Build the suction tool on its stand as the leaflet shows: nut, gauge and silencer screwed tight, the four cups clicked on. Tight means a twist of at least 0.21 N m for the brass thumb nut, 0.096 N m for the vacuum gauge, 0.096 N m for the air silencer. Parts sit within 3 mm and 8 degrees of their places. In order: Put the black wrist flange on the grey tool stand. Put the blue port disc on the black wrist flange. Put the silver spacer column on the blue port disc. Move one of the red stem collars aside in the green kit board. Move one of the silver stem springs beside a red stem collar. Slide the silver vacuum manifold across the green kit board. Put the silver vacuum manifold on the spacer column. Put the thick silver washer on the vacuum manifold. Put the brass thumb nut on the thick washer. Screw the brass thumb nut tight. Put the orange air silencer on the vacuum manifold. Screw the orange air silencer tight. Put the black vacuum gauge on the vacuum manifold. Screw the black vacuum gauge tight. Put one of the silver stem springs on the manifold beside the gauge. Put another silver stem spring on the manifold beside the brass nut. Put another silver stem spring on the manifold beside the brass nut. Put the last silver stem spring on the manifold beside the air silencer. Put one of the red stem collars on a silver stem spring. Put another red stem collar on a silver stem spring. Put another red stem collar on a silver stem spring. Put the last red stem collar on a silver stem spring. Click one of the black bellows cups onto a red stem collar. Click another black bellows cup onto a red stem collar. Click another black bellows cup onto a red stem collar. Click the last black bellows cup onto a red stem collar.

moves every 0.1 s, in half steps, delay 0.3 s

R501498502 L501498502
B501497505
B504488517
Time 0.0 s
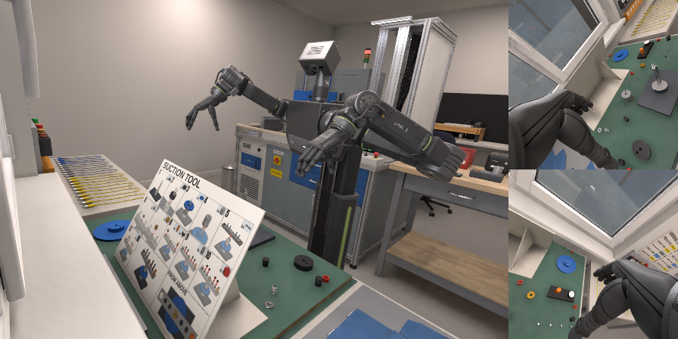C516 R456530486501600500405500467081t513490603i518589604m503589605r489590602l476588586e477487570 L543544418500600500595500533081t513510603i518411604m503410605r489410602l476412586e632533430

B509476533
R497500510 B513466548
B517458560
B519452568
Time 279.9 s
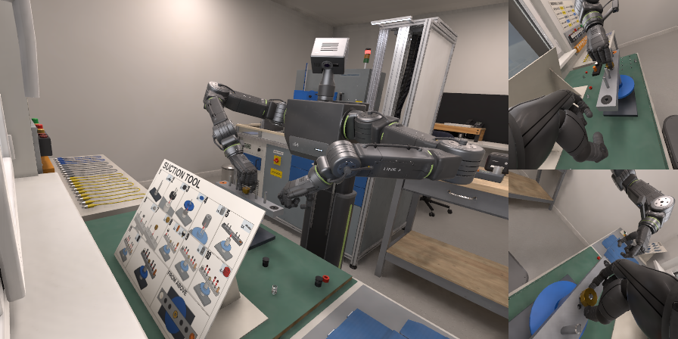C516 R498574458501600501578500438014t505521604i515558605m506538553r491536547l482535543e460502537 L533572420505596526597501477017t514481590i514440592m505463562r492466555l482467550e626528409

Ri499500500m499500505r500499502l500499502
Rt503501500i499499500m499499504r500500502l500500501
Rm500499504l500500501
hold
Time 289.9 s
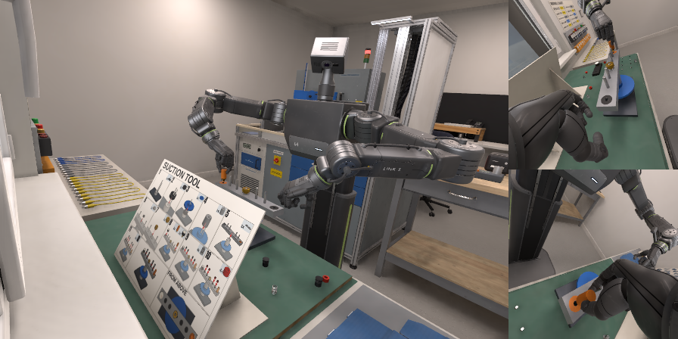C516 R477567482500600501593501464007t513525604i513552605m505538552r492536547l482535543e455508560 L533572420505596526597501477017t514481590i514440592m505463562r492466555l482467550e626528409

R499506502
R499506502
R501504502
hold
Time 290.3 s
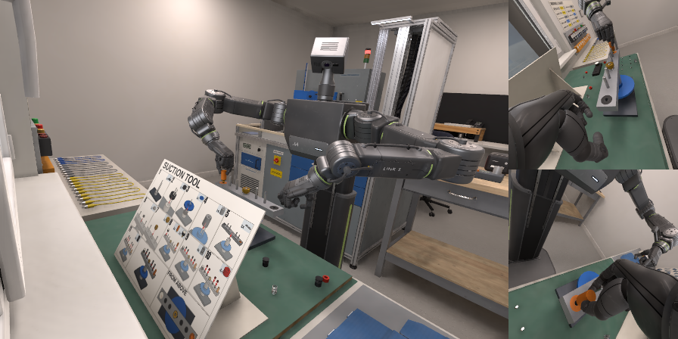C516 R477568482500600501593501464007t513525604i513552605m505538552r492536547l482535543e455509560 L533572420505596526597501477017t514481590i514440592m505463562r492466555l482467550e626528409

hold
R501500502498500499500
hold
hold
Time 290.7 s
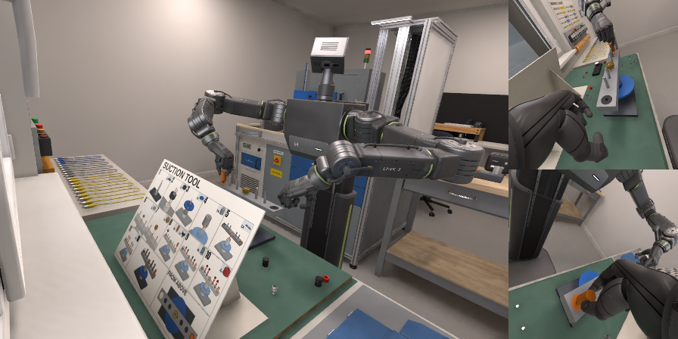C516 R476569482500600501593501464007t513525604i513552605m505538552r492536547l482535543e455509560 L533572420505596526597501477017t514481590i514440592m505463562r492466555l482467550e626528409

hold
R501500502
R501502502500508500500
R501502502500544500500
R501502502500586500500t502512496i501490497r499501500e505480555
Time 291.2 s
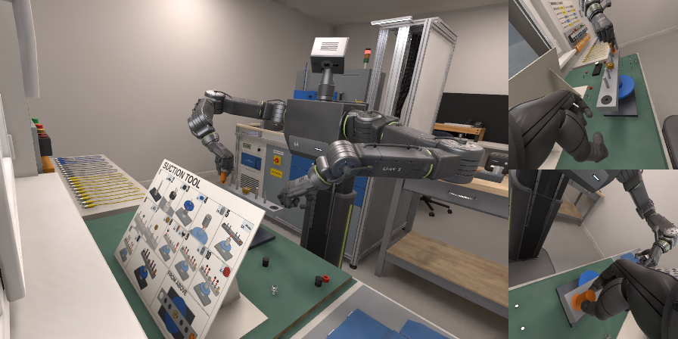C516 R476569482500600501593500464007t513525604i513552605m505538552r492536547l482535543e455510560 L533572420505596526597501477017t514481590i514440592m505463562r492466555l482467550e626528409

R501502502500618500500
R499502502500632500500
R501500502498628499500
R503500503498620499500e512462526
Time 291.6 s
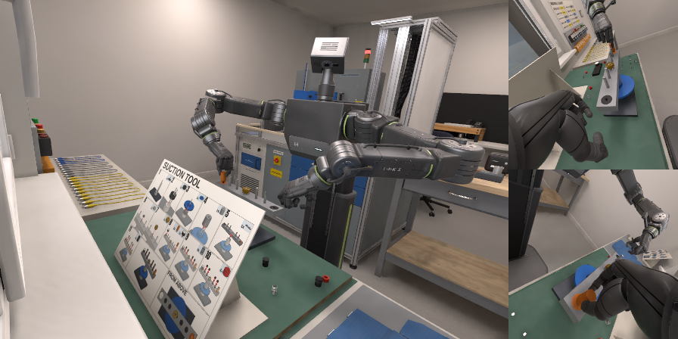C516 R476569482499600501585501447007t513525604i513552605m505538552r492536547l482535543e455509564 L533572420505596526597501477017t514481590i514440592m505463562r492466555l482467550e626528409

R505500504498618499500e501508519
R504500501498624499500
R502500501496634501500
R501498498495640503500e490512431
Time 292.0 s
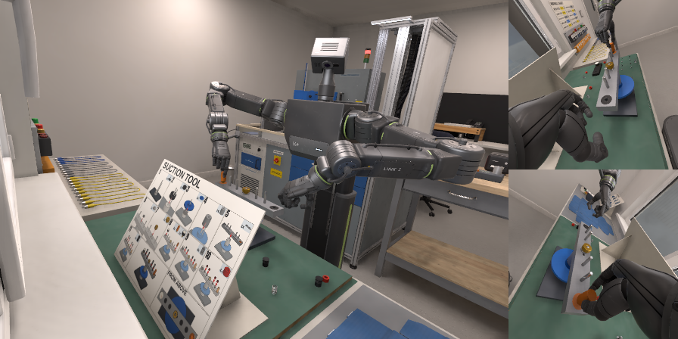C516 R476570482500600503521503402007t513526604i513553605m505538552r491536547l482535543e457500573 L533572420505596526597501477017t514481590i514440592m505463562r492466555l482467550e626528409

R502498499495640503500e499480392
R502498499497640503500e514436361
R502498501499616504500e527422364
R502498501498576506500
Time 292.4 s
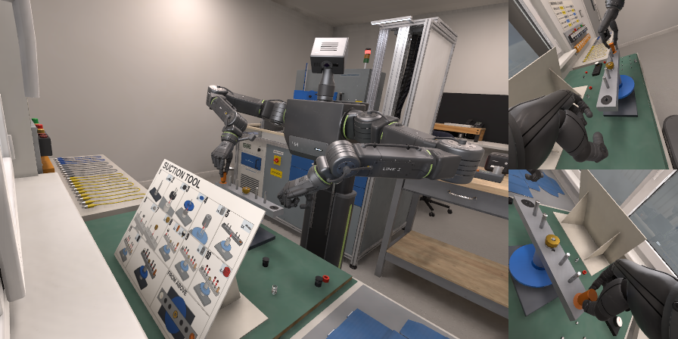C516 R476570483502600502450503414007t512526603i513553605m505538552r491536547l482535543e456504570 L533572420505596526597501477017t514481590i514440592m505463562r492466555l482467550e626528409

R501498502501536504500
Rt505509497
hold
hold
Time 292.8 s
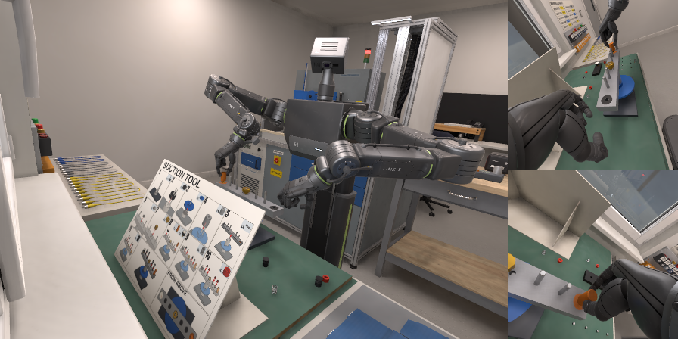C516 R476569483501600499410501457007t511527603i513554606m505538552r491536547l482535543e459495551 L533572420505596526597501477017t514481590i514440592m505463562r492466555l482467550e626528409

Rt502507498i501490497
Rt500502499i500497499
Rt499500500i500501500
Rt500499500i500501500
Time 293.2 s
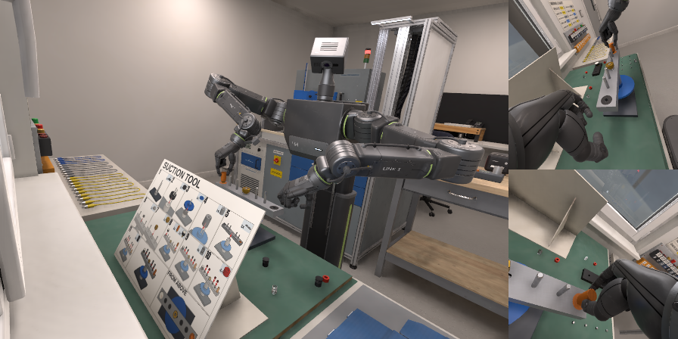C516 R476569483501600499409501459007t513526603i513554606m505538552r491536547l482535543e459493549 L532572420505596526597501477017t514481590i514440592m505463562r492466555l482467550e626528409

Rt500498500i500502500
Rt500497500i500502500
Rt500496500i500504500
Rt500498500i500504500m500500501r500500501l500500501
Rt500498501m500499505r500498503l500499503
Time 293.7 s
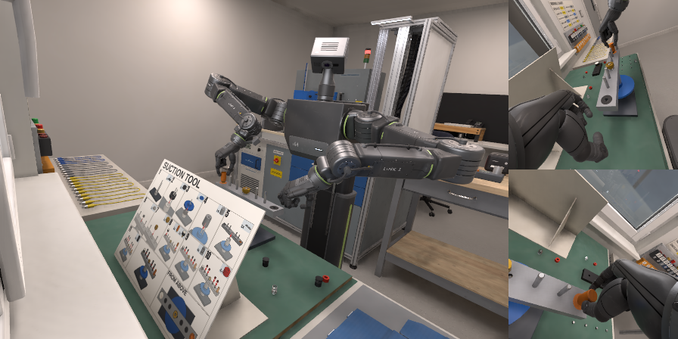C516 R476569483501600500409501459010t513524603i512556606m505538552r491536547l482535543e459493549 L533572420505596526597501477017t514481590i514440592m505463562r492466555l482467550e626528409

Rt500498501i500501500m500498506r501497504
Rm500499506r500499504l501498504
Rm500500505r500500503l500499502
R501500502500492500500t500499500i500499500r500500503l500500501e501494502
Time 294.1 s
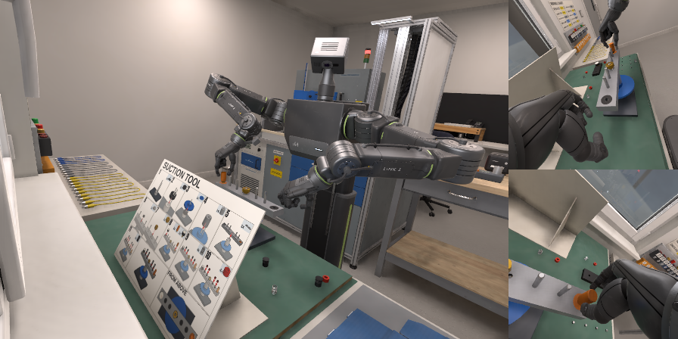C516 R476569483501600500409501459015t512522604i512560606m505537554r491536548l481535544e459493549 L533572420505596526597501477017t514481590i514440592m505463562r492466555l482467550e626528409

R499500502500454500500r500499503l500500501e500488537
R501500502500410500500m500500502e492506583
R501500504500376500500r500500502l501500501e482542626
R500498506498362499500l501500501e485560631
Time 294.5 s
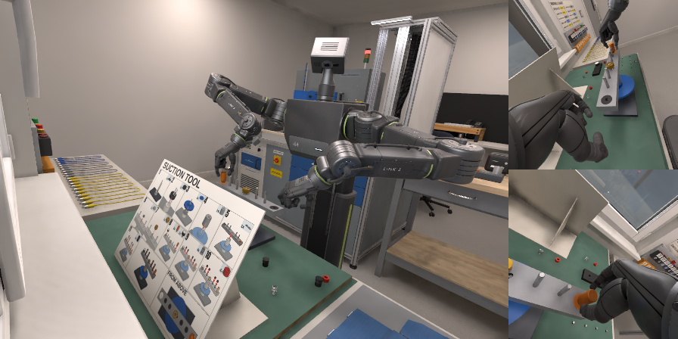C516 R476570483501600500410501457016t512520604i512560606m505536561r492534553l481533547e459493549 L533572420505596526597501477017t514481590i514440592m505463562r492466555l482467550e626528409

R498500506498362499500l500500501e493554610
R497498503496366499500l500500501e501530573
R498496499496374499500l500500501e501520542
R497494497494380498500e495540519
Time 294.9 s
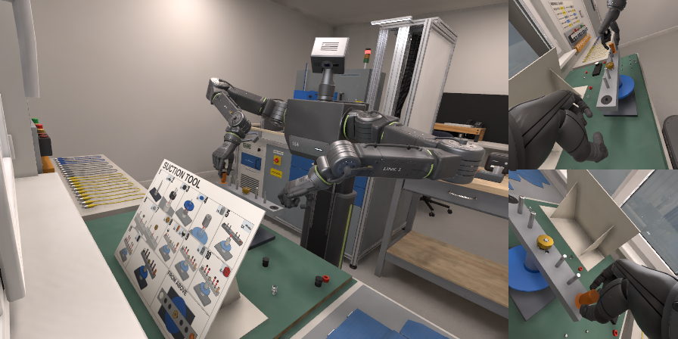C516 R477570483501600502455503411016t512519604i513560606m505536562r492534555l482533548e457497564 L533572420505596526597501477017t514481590i514440592m505463562r492466555l482467550e626528409

R497494497494384498500
R498496499495376496500l500500501
R502496501497366497500
R504496499497356495500
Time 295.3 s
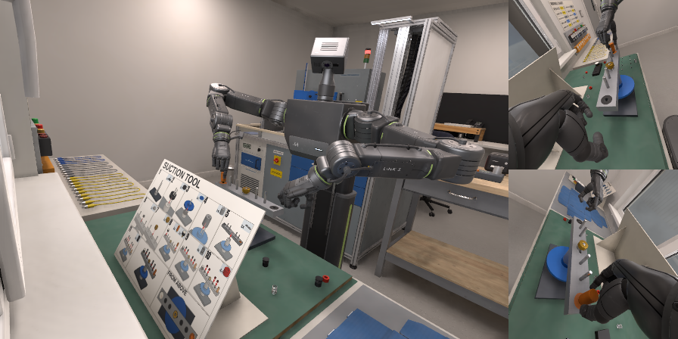C516 R476570483499600503524503403016t512519604i513560606m505536562r492534556l482533549e457502574 L533572420505596526597501477017t514481590i514440592m505463562r492466555l482467550e626528409

R507496498499354496500e493526396
R507498498499352496500e501504376
R506496500501364498500e512468375
R504496501501404498500e514460402
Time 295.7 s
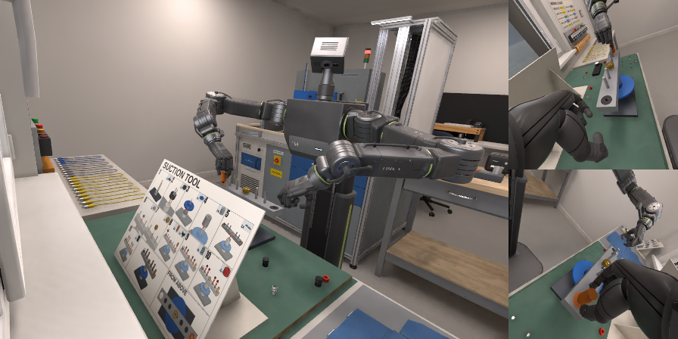C516 R476570482498600502578502437016t512519604i513560606m505536562r492534556l482533550e455511567 L532572420505596526597501477017t514481590i514440592m505463562r492466555l482467550e626528409

hold
hold
R499498504502494501500
hold
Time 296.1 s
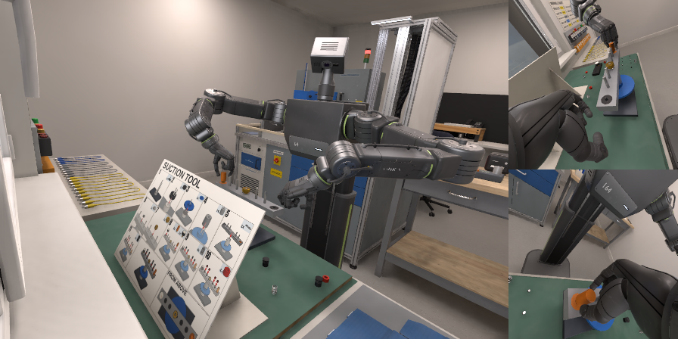C516 R477570482500600500599500511016t512519604i513560606m505536562r492534556l482533550e456509549 L533572420505596526597501477017t514481590i514440592m505463562r492466555l482467550e626528409

hold
Ri500498500
R501500502t500505500i500493500
R499500504
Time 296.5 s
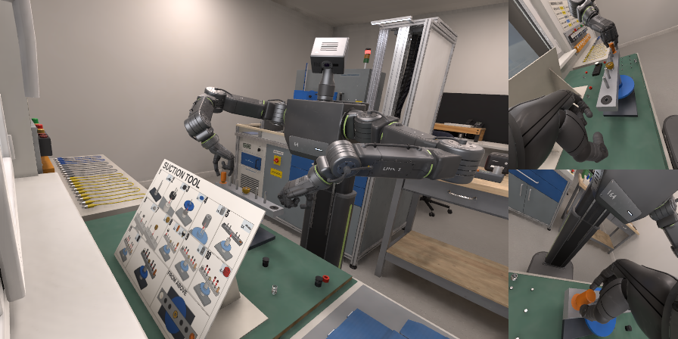C516 R477569482500600501599500516016t512519604i513560606m505536562r492534556l482533550e456507547 L533572420505596526597501477017t514481590i514440592m505463562r492466555l482467550e626528410

Ri500493500
R499498504498508499500t500504500
R499498504498546499500t500504500i500498499e495496534
R499500504499590502500t501500500i501495499
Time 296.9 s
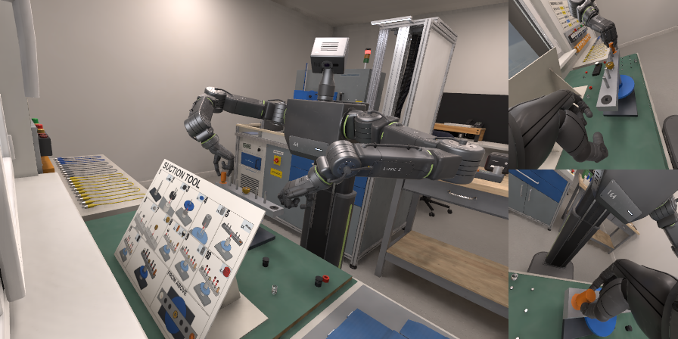C516 R477570482500600501599500516010t512523604i513554606m505536562r492534556l482533550e456507546 L533572420505596526597501477017t514481590i514440592m505463562r492466555l482467550e626528409

R498500506499624502500t501505498i501491497m500500499r500500499l501500499e494484596
R498500506500640500500t502509497i502486496m500500497r500500497l501500498
R499498504498646499500t502511497i503485495
R499498504498644499500m500500497l500500498e511472588
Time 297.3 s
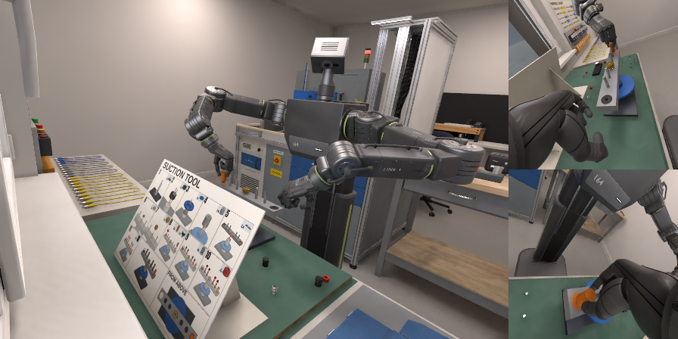C516 R476570482499600501599501487008t512524605i513553606m505536563r492534556l482533550e456506551 L533572420505596526597501477017t514481590i514440592m505463562r492466555l482467550e626528409

R499498502496634499500i502485495m500500497r500500498l500500498
R501498504496620499500r500500498e516456533
R503498505496610499500m500500497r500500498l501500498e511470522
R505500505496608499500
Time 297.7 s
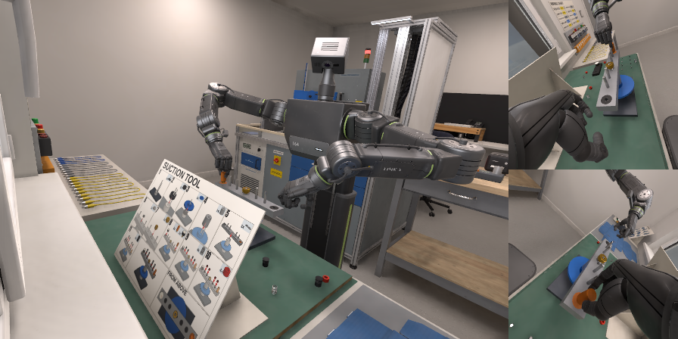C516 R476570482498600503559503420006t512526604i514553606m505536559r492534553l482533548e456502567 L533572420505596526597501477017t514481590i514440592m505463562r492466555l482467550e626528409

R503500503496612499500m500500497r500500498l500500498
R501498502496622501500
R501498502495634503500e489514433
R501498502497642503500m500501498r500501498l500501499e496494395
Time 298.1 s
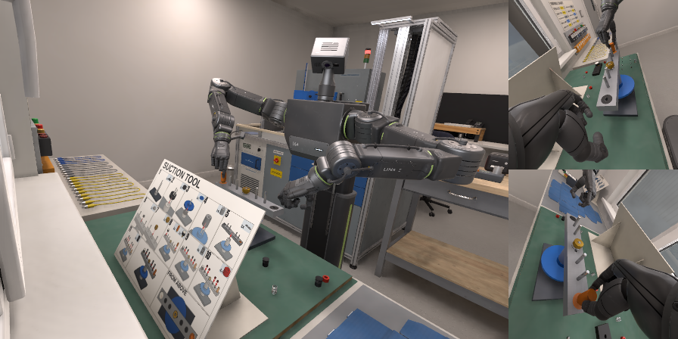C516 R476570482500600503508503400006t512526604i513553606m505537556r492534551l483533546e458497572 L533572420505596526597501477017t514481590i514440592m505463562r492466555l482467550e626528409

R502498501497644503500e513458363
R502498501497614503500e522448375
R501498502499570504500
R501498502r500501499l500501499
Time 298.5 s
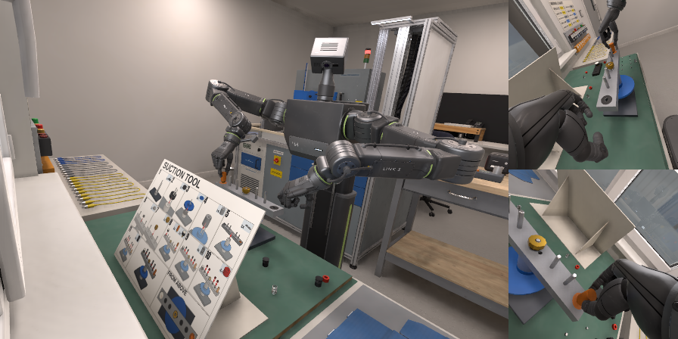C516 R476570483502600501432502426007t512526604i513553606m505537554r492534549l482534544e457499564 L532572420505596526597501477017t514481590i514440592m505463562r492466555l482467550e626528409

hold
hold
Ri502487496r499501499
Rt501506499i501492498r500501500
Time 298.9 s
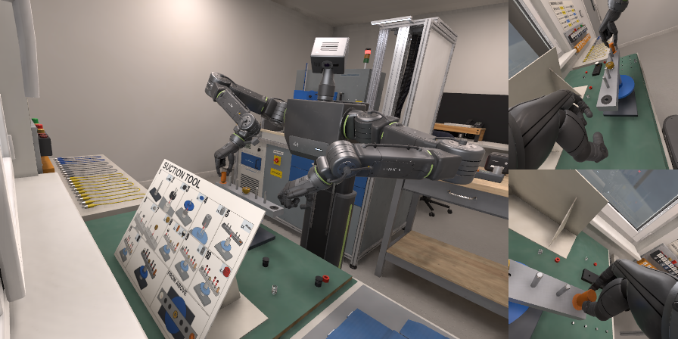C516 R476570483501600499409501459007t511525604i513552606m505538553r492535548l482535543e459492550 L533572420505596526597501477017t514481590i514440592m505463562r492466555l482467550e626528409

Rt500501500i500498500r500500501
Rt500499500i500501500r500499500
Rt500499500i500501500
Rt500498500i500501500
Rt501497500i500502500
Rt501494500i500507499m500500502r500500502l500500501
Rt501496500i500506499m500498503r500499503l501497503
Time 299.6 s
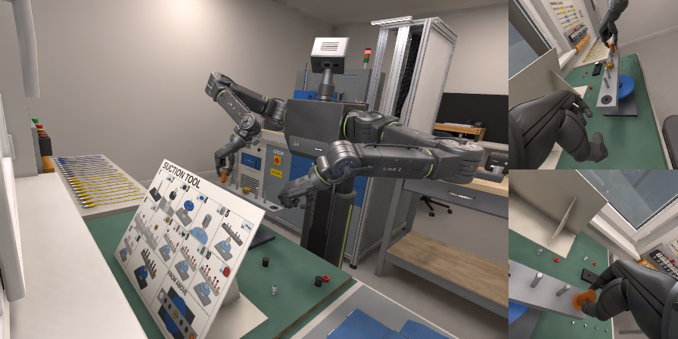C516 R476570483501600500409501459009t511524604i513554606m505538553r492535547l482535543e460492549 L533572420505596526597501477017t514481590i514440592m505463562r492466555l482467550e626528409

Ri500504499m500499506r500499506l500499503
Rm500500505l501498503
Rm500500505l500500504
Ri500499500m500500504r500500503
R499500502500486500500r500500502e502490509
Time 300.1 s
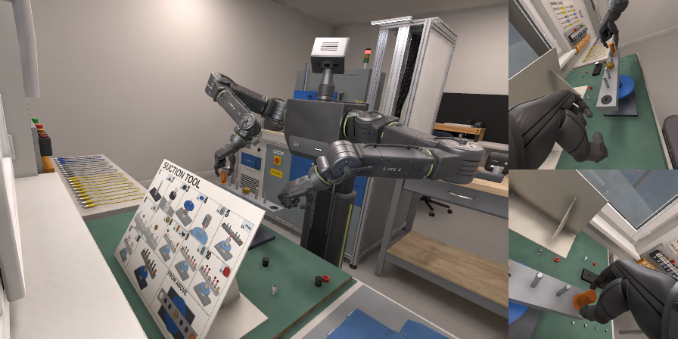C516 R476570483501600500409501459017t512519604i513560605m505536556r492534550l482533545e460492549 L533572420505596526597501477017t514481590i514440592m505463562r492466555l482467550e626528409

R499500502500446500500t500501500l500500501
R501498502500402500500e483528601
R503498505500372500500l500500501e478558631
R500498506498360499500e485568631
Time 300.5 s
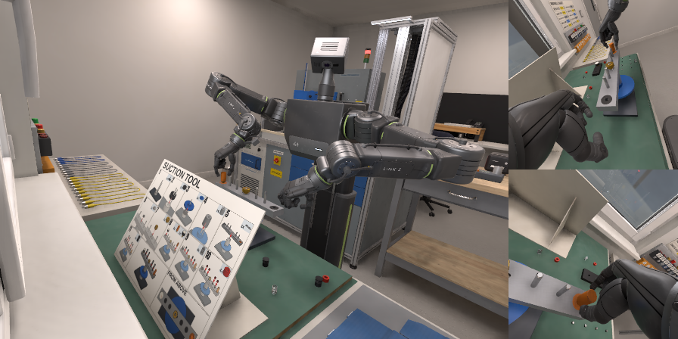C516 R476570483501600500409501458017t512518604i513560605m505536562r492534555l482533549e460492549 L533572420505596526597501477017t514481590i514440592m505463562r492466555l482467550e626528409

R498498506498364499500
R497498503496370499500
R498496499496378499500e502510530
R497494497494384498500e494544513
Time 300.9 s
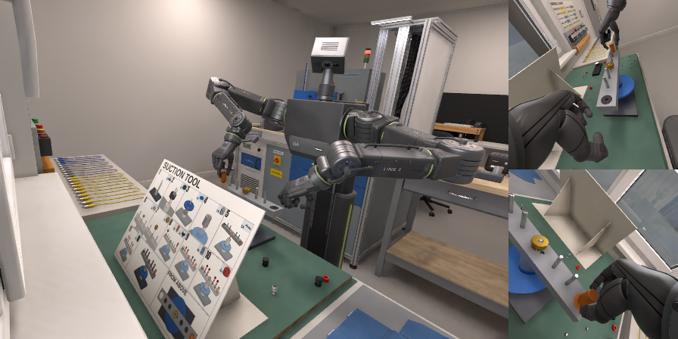C516 R476570483501600502450503414016t512519604i513560605m505536562r492534555l482533550e457498566 L533572420505596526597501477017t514481590i514440592m505463562r492466555l482467550e626528409

R499494498495384496500
R500496500497376497500
R502496501497364495500
R504496499497356495500
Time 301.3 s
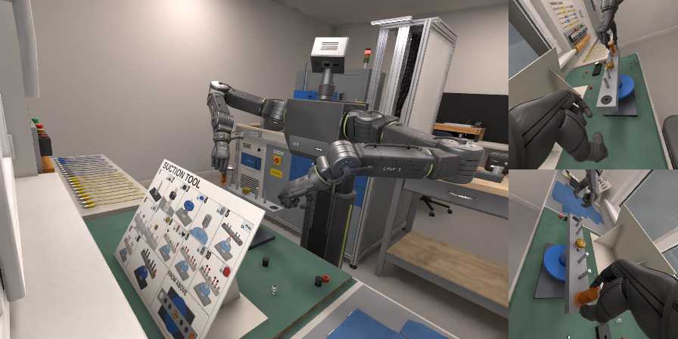C516 R476570483499600503518503402016t512519604i513560605m505536562r492534555l482533550e457501573 L533572420505596526597501477017t514481590i514440592m505463562r492466555l482467550e626528409

R506498500497354495500e493526396
R508498500499354496500e502496378
R506498502501368498500e513464379
R504496501501408498500
